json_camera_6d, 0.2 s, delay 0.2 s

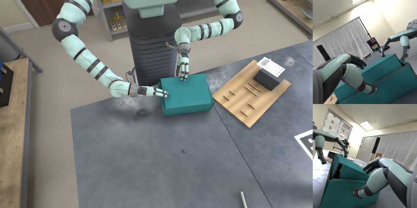R 23 -49 756, 73 14 67, 66 14 -74, 56, tips 13 5 104, 18 74 105, 3 73 105. L 114 -134 777, -14 89 43, -21 -45 87, 60, tips 13 -3 105, 18 -75 105, 4 -76 105. Base. Camera 1483, -2 -47 -88
{"right": {"position": [0.023, -0.049, 0.756], "rotation": [0.199, -0.980, -0.011, 0.656, 0.142, -0.741], "gripper": 0.056, "thumb": [0.013, 0.005, 0.104], "index": [0.018, 0.074, 0.105], "middle": [0.003, 0.073, 0.105]}, "left": {"position": [0.114, -0.134, 0.777], "rotation": [-0.966, -0.033, -0.255, -0.213, -0.449, 0.868], "gripper": 0.060, "thumb": [0.013, -0.003, 0.105], "index": [0.018, -0.075, 0.105], "middle": [0.004, -0.076, 0.105]}, "base": [0.000, 0.000, 0.000]}

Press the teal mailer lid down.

{"right": {"position": [0.022, -0.048, 0.759], "rotation": [0.203, -0.979, -0.016, 0.662, 0.149, -0.735], "gripper": 0.041, "thumb": [0.013, 0.005, 0.104], "index": [0.018, 0.073, 0.105], "middle": [0.003, 0.064, 0.104]}, "left": {"position": [0.114, -0.132, 0.788], "rotation": [-0.966, -0.033, -0.255, -0.214, -0.449, 0.867], "gripper": 0.059, "thumb": [0.013, -0.004, 0.105], "index": [0.018, -0.074, 0.105], "middle": [0.004, -0.076, 0.105]}, "base": [0.000, 0.000, -0.001]}
